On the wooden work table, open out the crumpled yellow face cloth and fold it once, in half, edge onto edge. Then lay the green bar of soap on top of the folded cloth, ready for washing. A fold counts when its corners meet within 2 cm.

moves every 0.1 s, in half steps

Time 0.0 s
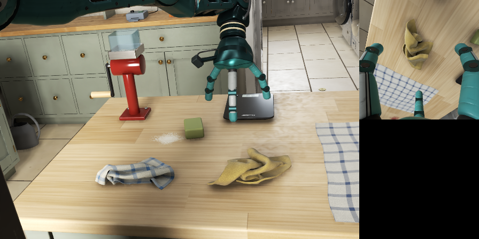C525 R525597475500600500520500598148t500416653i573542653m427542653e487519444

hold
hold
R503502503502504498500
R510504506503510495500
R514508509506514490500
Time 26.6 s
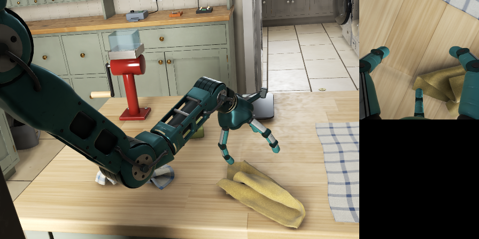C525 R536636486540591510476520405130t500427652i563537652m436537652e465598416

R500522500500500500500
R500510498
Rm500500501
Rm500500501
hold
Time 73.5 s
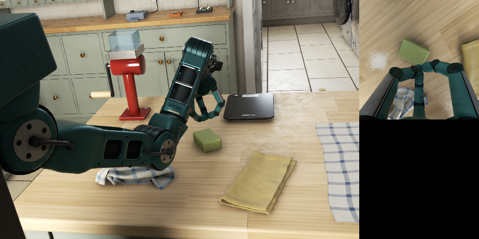C525 R507621508511598515525512404001t500500650i514508645m491505645e474606439

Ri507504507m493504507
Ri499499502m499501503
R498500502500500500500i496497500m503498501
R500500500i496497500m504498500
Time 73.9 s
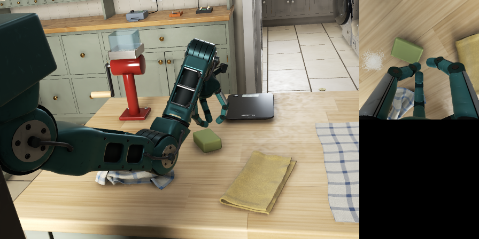C525 R508622506511598514522512403015t500495653i522513653m485509653e475607438

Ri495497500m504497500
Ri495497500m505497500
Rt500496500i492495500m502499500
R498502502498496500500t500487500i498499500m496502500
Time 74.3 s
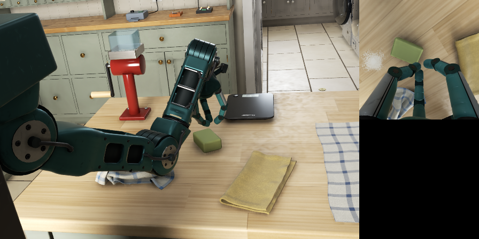C525 R509622506511598514522512403007t500495653i516509653m489506653e475607438

R497504505498492500500t500482500i505503500m490506500
R495506507496486501500t500480500i512507500m486508500
R492508510494482501500t500481500i515509500m484509500
R490508510494480501500t500482500i516509500m484509500
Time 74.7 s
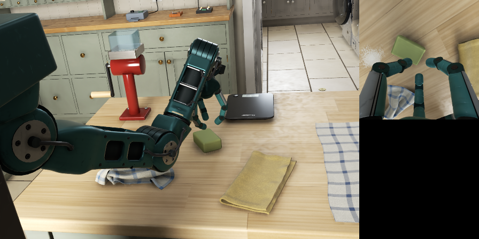C525 R507623507509599512532509406038t500472653i524514653m477513653e475605439

R492508510497480503500t500482500i516509500m484510500
R492508510497480503500t500482500i516509500m483510500
R494508510494480501500t500482500i517510500m483510500
R492510510494480501500t500482500i517510500m483510500
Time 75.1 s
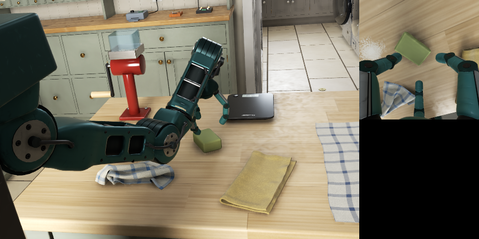C525 R506625509506599510546506411083t500450653i543525653m457525653e476601442

R492508512495480503500t500484500i515508500m486508500
R492508512495480503500i509505499
R492508510494480501500
R490510510494480501500
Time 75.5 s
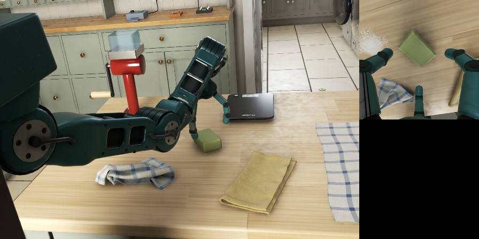C525 R504627512503600506559503419114t500434653i556532653m444533653e477595444

R492508510496480501500
R492508510497480503500
R492508510495480503500
R492512512494482501500
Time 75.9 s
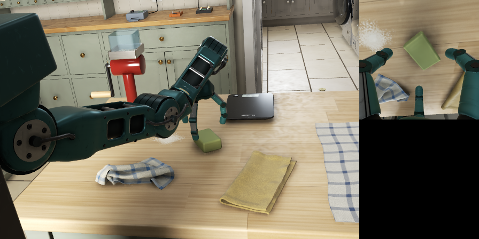C525 R502629514501600502570501429115t500434653i557533652m443533653e478587447

R494516510496484501500
R495524505498490500500
R498534502500496500500
R500542500
